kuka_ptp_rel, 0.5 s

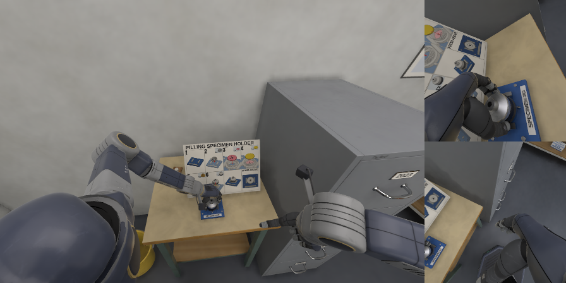R joints 29 95 -91 121 74 -86 156, 377 -30 320, 0 56 -83, 55 -70 -47, 96, tips 15 -12 123, 21 106 124, 4 106 125, -13 107 122, -28 104 102. L joints 49 78 -143 76 45 2 43, 488 253 39, 0 -1 -100, -82 57 0, 51, tips 17 -10 124, 24 -77 126, 6 -76 126, -10 -43 56, -22 -42 51. Torso joints 736. Base. Camera 109 42 789, 69 38 -62, 48 -88 0

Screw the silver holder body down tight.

R: PTP_REL {A1 0.13, A2 0.10, A3 0.13, A4 0.16, A5 0.12, A6 -0.04, A7 0.02}
L: PTP_REL {A1 15.86, A2 -18.27, A3 20.59, A4 7.60, A5 -19.68, A6 -30.17, A7 8.06}
L: GRIP(68.6)
L: SET_thumb({thumb_x -0.1, thumb_y 9.4, thumb_z 0.1})
L: SET_index({index_x 0.1, index_y -11.2, index_z 0.1})
L: SET_middle({middle_x 0.0, middle_y -12.1, middle_z 0.3})
L: SET_ring({ring_x 0.1, ring_y 1.3, ring_z 3.4})
L: SET_little({little_x 0.0, little_y 1.1, little_z 2.9})
